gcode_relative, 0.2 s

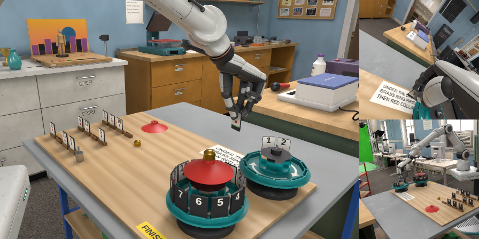R 763 226 187, 6 2 -100, 97 25 6, 0, tips 21 56 176, 34 77 178, 9 77 178, -14 60 79, -31 59 72. Base. Camera 335 -515 465, 29 89 -34, 95 -31 2

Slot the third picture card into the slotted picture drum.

G91 G1 X31.4 Y-34.1 Z10.2 A0.2 B-0.2 C-1.2 S0.0
